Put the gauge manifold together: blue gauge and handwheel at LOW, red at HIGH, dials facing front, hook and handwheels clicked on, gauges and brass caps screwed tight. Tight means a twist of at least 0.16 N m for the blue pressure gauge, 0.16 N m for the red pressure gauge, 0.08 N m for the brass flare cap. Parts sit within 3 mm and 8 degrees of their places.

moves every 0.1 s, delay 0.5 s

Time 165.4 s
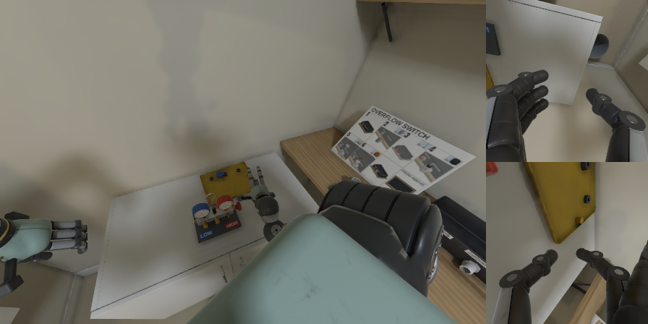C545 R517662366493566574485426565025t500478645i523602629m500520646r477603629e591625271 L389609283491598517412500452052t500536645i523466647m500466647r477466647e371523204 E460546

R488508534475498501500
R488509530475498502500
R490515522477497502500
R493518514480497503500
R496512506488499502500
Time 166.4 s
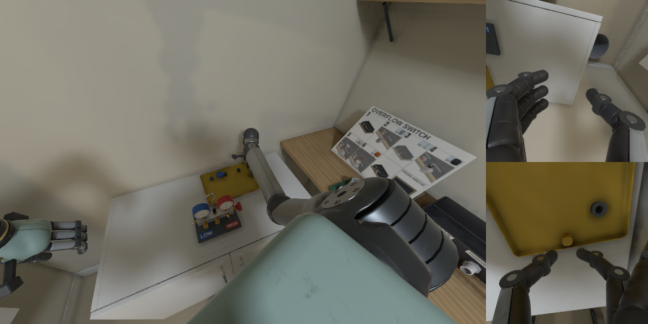C545 R511671404500600500472500596025t500478645i523602630m500520646r477602629e535625316 L389609282491598517412500452052t500536645i523466647m500466647r477466647e371523203 E460546

R499522500
R499516500
hold
R501499499
hold
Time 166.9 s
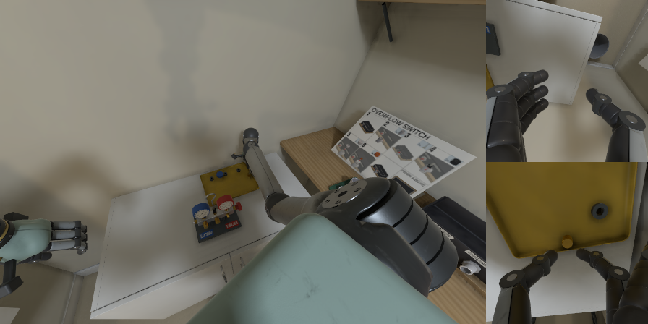C545 R511672405500600500472500596025t500478645i523602630m500520646r477602629e533624318 L389608283491598517412500452052t500536645i523466647m500466647r477466647e371523203 E460546

hold
R501501499
R501502499
R501504499
R501506499
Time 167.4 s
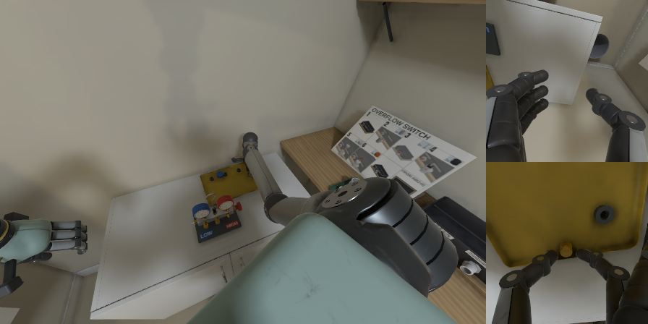C545 R510678405500600500472500596025t500478645i523602630m500520646r477602629e532624318 L389609283491598517412500452052t500536645i523466647m500466647r477466647e371523203 E460546

R501506499
R501504499
hold
R500500499
Rt500502500m500499500
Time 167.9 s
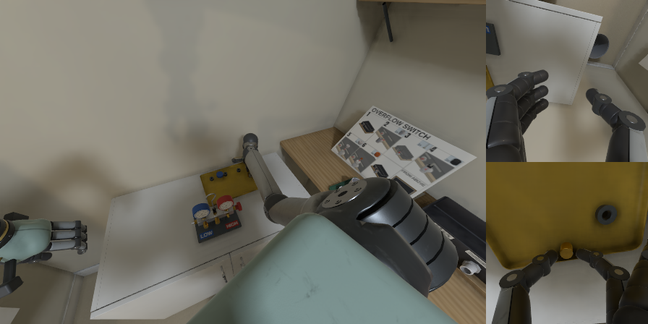C545 R511680405500600500472500596025t500478645i523602630m500520646r477602629e532624317 L389609283491598517412500452052t500536645i523466647m500466647r477466647e371523203 E460546

Rt500505500m500495500
hold
Rt500505500m500495500
R501500499t500501500m500499500
Rt500506498i500499501m500491497r500499501
Rt500511495i500496503m500482492r500496504
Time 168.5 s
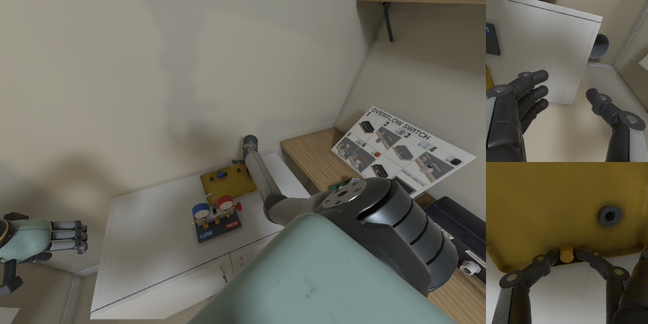C545 R511682405500600500472500596025t500478645i523602630m500520646r477602629e532624317 L389609283491598517412500452052t500536645i523466647m500466647r477466647e371523203 E460546

Rt500515493i500493506m500477489r500493506
Ri500493505r500492506
Rt500515494i500494505m500478490r500493505
R501498500500501500500i500494505r500494505
Ri500493504r500493504
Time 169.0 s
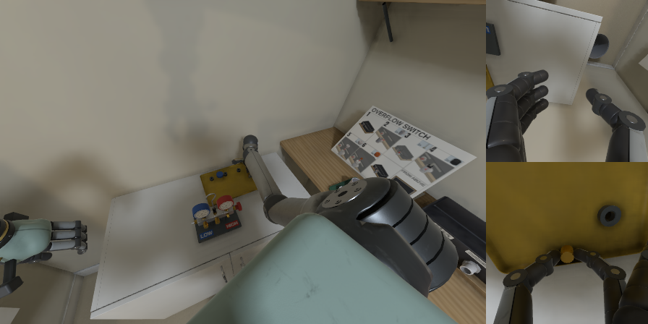C545 R511682405500600500472500596016t500482645i523602630m500516647r477602630e532624317 L389609283491598517412500452052t500536645i523466647m500466647r477466647e371523203 E460546

R501498499500499500500i500495504r500493504
R500496499i500495503r500494504
R500492499i500494503r500493504
R501485499i500496502r500494503
R501480499i500496502r500497502
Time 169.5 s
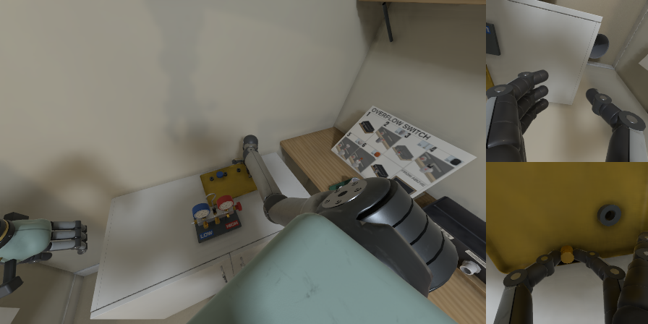C545 R511682405500600500472500596013t500484644i523594637m500515646r477593637e532624317 L389609283491598517412500452052t500536645i523466647m500466647r477466647e371523203 E460546

R500485499i500496502r500497501
hold
Ri500496502r500499500
Ri500497501r500498501
hold
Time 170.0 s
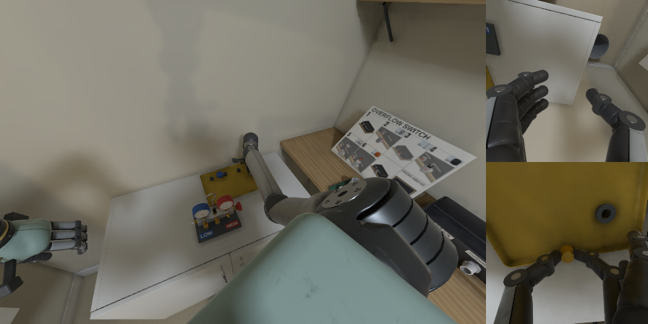C545 R511677405500600500471500596012t500484644i523584642m500515646r477581644e532624317 L389609283491598517412500452052t500536645i523466647m500466647r477466647e371523203 E460546

hold
hold
R500499499
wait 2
R506484490507500501500
R512471479515500502500
R517471465519498502500
R520475456521495501500
R520482452521493499500
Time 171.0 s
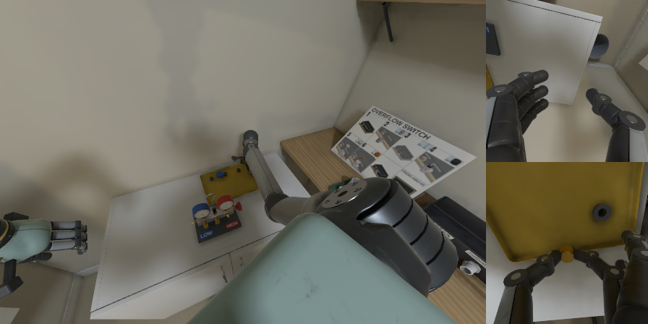C545 R511675405500600500471500596013t500484644i523578645m500515646r477578645e533624318 L389609283491598517412500452052t500536645i523466647m500466647r477466647e371523203 E460546

R518486450522491498500
R514490449522489497500
R511491450522489496500e561487432
R508493448522488496500e583469451
R505497445522487496500e583458464
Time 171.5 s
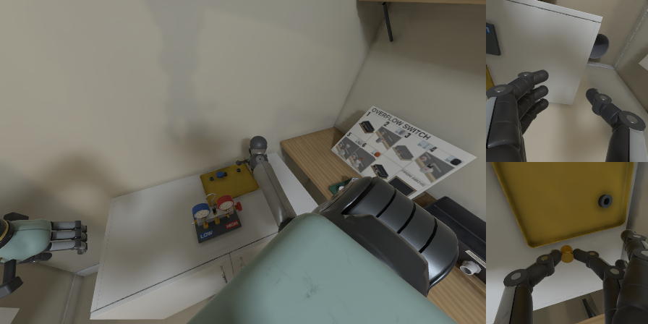C545 R517664392497596526469474591013t500484644i523578645m500515646r477578645e545635296 L389608283491598517412500452052t500536645i523466647m500466647r477466647e371523203 E460546

R501501445522487495500e556460460
R498503445522488495500e532464451
R493503446522488495500e520467452
R487504447522488495500e513471461
R482507450522488496500
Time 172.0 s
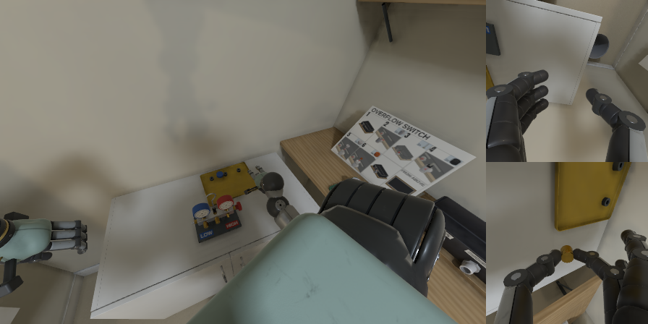C545 R524657366494578562450443566013t500484644i523578645m500515646r477578645e577631259 L389609283491598517412500452052t500536645i523466647m500466647r477466647e371523204 E460546

R477510453521489497500
R470511458520490499500
R464512464519491501500
R458513475517493503500
R455513487516494504500
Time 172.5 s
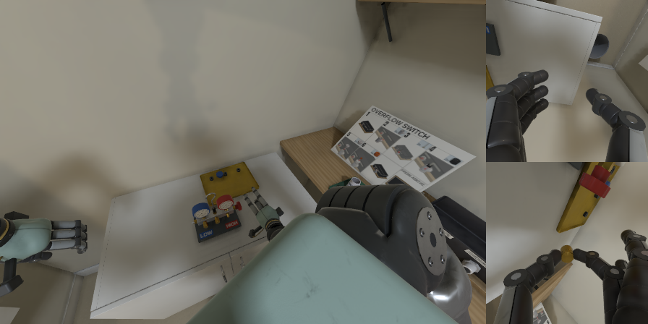C545 R520658338482549585434430526012t500484644i523578645m500515646r477578645e596612236 L389608283491598517412500452052t500536645i523466647m500466647r477466647e371523204 E460546

R460509504514496504500
R471506517510498503500e468522509
R485503514505499502500
hold
R502499500
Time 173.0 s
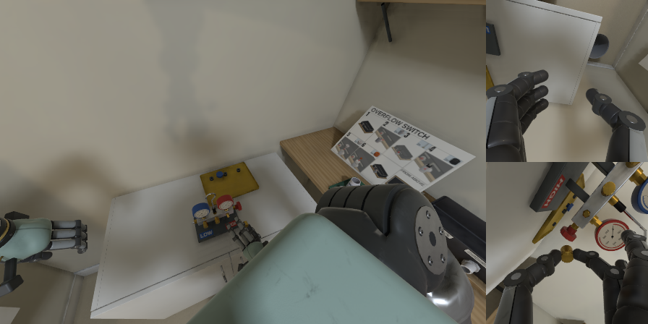C545 R502664318467516593432428488012t500484644i523578645m500515646r477578645e588614229 L388609283491598517412500452052t500536645i523466647m500466647r477466647e371523205 E460546

hold
R501499500
hold
R501500501
hold
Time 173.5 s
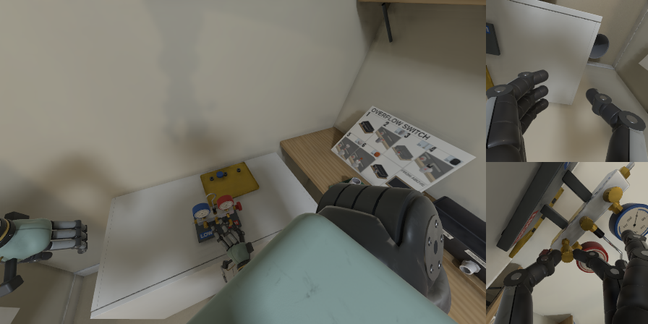C545 R489666321463500593436428474012t500484644i523578645m500514646r477578645e575623232 L389609283491598517412500452052t500536645i523466647m500466647r477466647e371523204 E460546

hold
hold
R500500506501499500500
R498501512502498501500
R498501512
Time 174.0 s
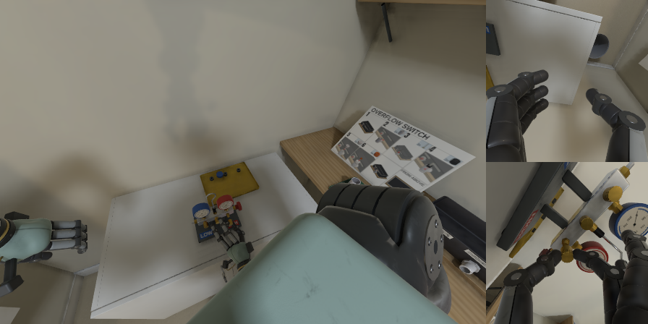C545 R489666322463500593436428474012t500484644i523578645m500514646r477578645e575623233 L389609283491598517412500452052t500536645i523466647m500466647r477466647e371523204 E460546

R498500509
R499499506
R499499505
R500499504
R500499503
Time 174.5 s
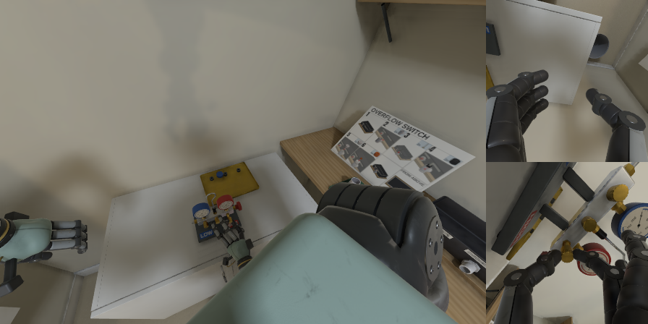C545 R488667325462498592437428472012t500484644i523578645m500514646r477578645e575624235 L389609283491598517412500452052t500536645i523466647m500466647r477466647e371523204 E460546

hold
hold
R501498503490501522500t500516493i500499500m500476489
R501498502480502545500t500517493m500474488
R501498502477502554500
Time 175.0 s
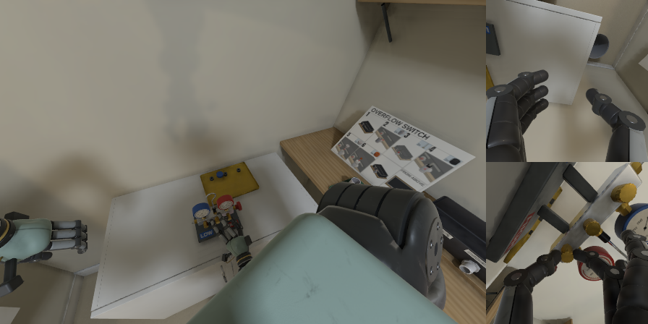C545 R487667328461498592437428472012t500484644i523578645m500514645r477578645e574626237 L389609283491598517412500452052t500536645i523466647m500466647r477466647e371523204 E460546

R502499502477500555500
R502499502478500556500
R502499502478500556500
R502500502478500554500e491496489
R502500502478500554500e496498495
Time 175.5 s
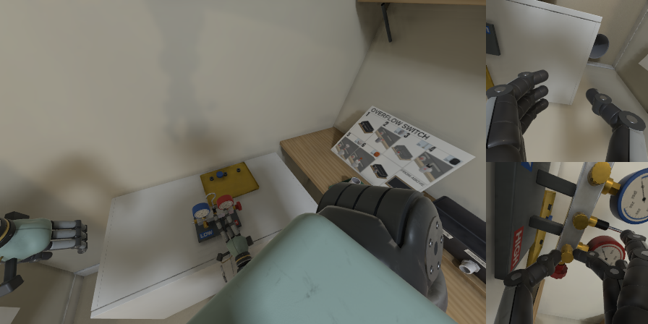C545 R487667328463499593472405489012t500484644i523577645m500514645r477578645e572625233 L389609283491598517412500452052t500536645i523466647m500466647r477466647e371523205 E460546

R502500502479500553500e499501501
R502501502479500552500m500476489e500501501
R502501502479500552500e498500499
R502501502480500551500t500515493m500478490e499501501
R502501503486500536500t500507497m500490496e500502503
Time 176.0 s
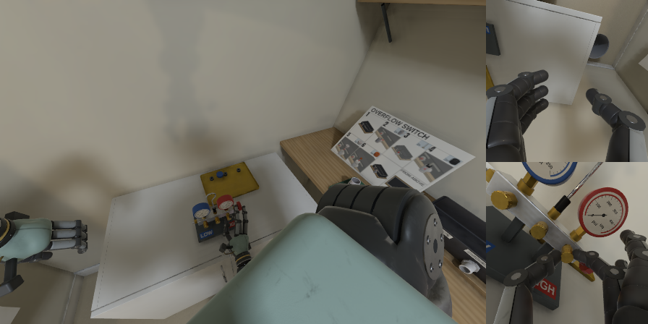C545 R487666328463500593568432527012t500484644i523577645m500514645r477578645e566621224 L389609283491598517412500452052t500536645i523466647m500466647r477466647e371523205 E460546

Rt500499500m500500501
R501501503505500486500m500501500
R501501503515500461500m500501500
R501500502520500448500t500500499m500501500
R501499501521501446500t500499500i500503499m500502500r500503499e512507519
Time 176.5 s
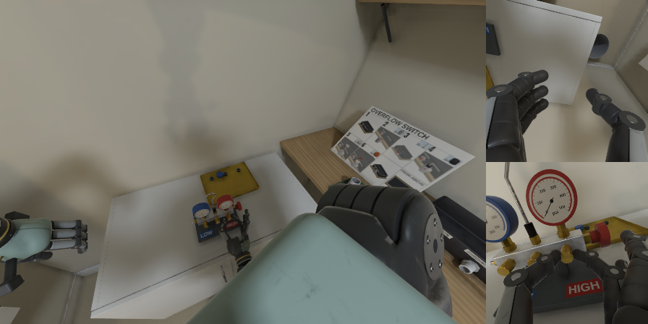C545 R487666328463499593590527535012t500484644i523577645m500514645r477578645e566621224 L389609283491598517412500452052t500536645i523466647m500466647r477466647e371523205 E460546

R501499500522500446500t500498500m500503500
R502499499522500446500t500498500
R501499499522500445500r500501499
R501499500521500446500
R500499500522500446500i500508496m500501500r500507496
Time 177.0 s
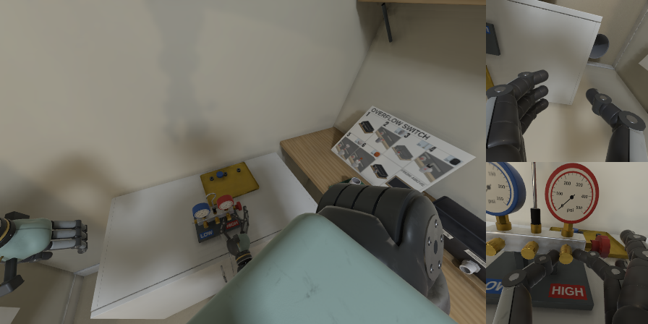C545 R487667329463500593589471535017t500481645i523577645m500516646r477578645e569623228 L389609283491598517412500452052t500536645i523466647m500466647r477466647e371523204 E460546

R500500499521500447500i500523485m500501501r500522485
R501500499521500446500t500504500m500497501
R501500499522500446500
R501500499516500462500t500504500m500495500
R501499500507501484500t500504500m500496500
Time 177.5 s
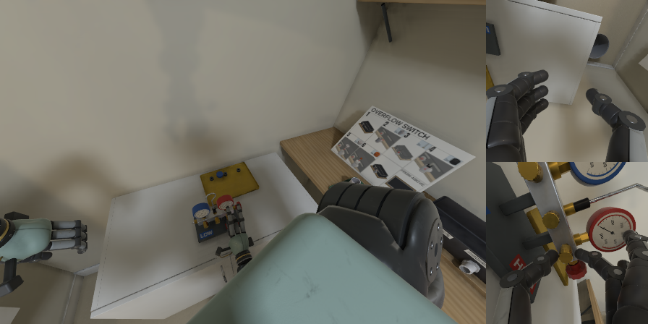C545 R487666329463500593524403509022t500479645i523580644m500518646r477581644e574626238 L389609283491598517412500452052t500536645i523466647m500466647r477466647e371523204 E460546

Rt500503499m500494498
Rt500510496i500497502m500483492r500497503
R501500500499500501500t500516493i500494505m500474487r500494505
R501500500493500517500t500515493i500494505m500476488
R501500499485500539500t500516493i500494505m500475488r500494505e498498491
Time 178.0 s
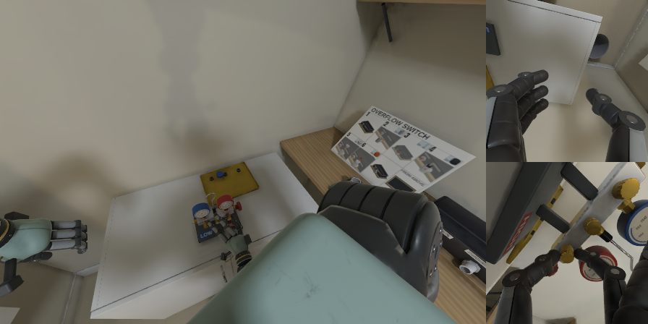C545 R487666328463499593436428474017t500482645i523602629m500516647r477602630e577628246 L389609283491598517412500452052t500536645i523466647m500466647r477466647e371523204 E460546

R501500499480500552500i500494505r500494505
R501499499478499554500i500493505m500474487r500494505
R501499499478499555500i500493505r500494504
R501499499479500555500
R501499499478500555500i500496503m500475488r500498501
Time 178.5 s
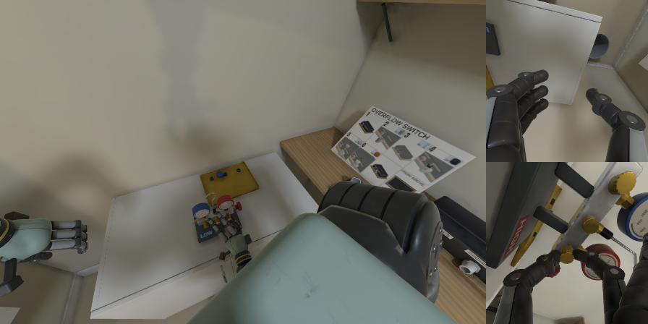C545 R487666329464500593443421478012t500484644i523598633m500514646r477598633e576628245 L389609283491598517412500452052t500536645i523466647m500466647r477466647e371523204 E460546

R501499499478500555500
R502499499478500556500i500499500m500476489
R502499499479500555500e491495486
R502499500479500554500
R502500500479500555500t500514494i500504497m500479490
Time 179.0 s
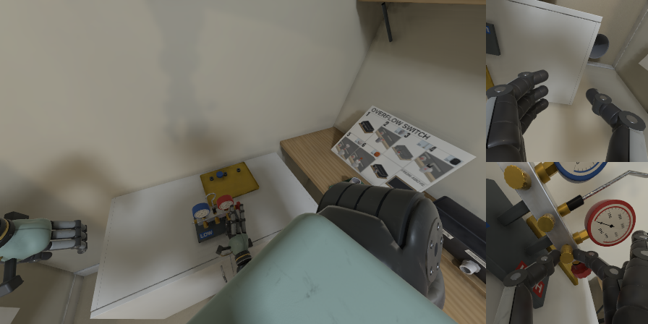C545 R487667329464500593547414518012t500484644i523589640m500514646r477586642e573626236 L389608283491598517412500452052t500536645i523466647m500466647r477466647e371523204 E460546

R502499500485500538500t500506498i500503498m500490497r500502499
R502499500t500499500i500502499m500500501r500501500
R502499500506500486500m500501500
R502499500516500461500
R501499500520500449500t500500499i500502499m500500499
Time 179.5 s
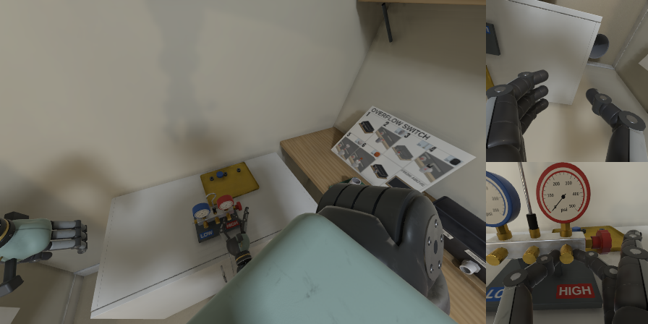C545 R487667329464500593593509536012t500484644i523583644m500514646r477584643e568623227 L389609283491598517412500452052t500536645i523466647m500466647r477466647e371523204 E460546

R501500500521500446500t500499500i500504497m500503500r500503498
R501500500521500446500t500497500m500505500e512507520
R501499500522500445500t500497500r500502499
R501499500522500446500i500506496m500502500r500503499
R501500499522500445500t500499500i500512492r500509494
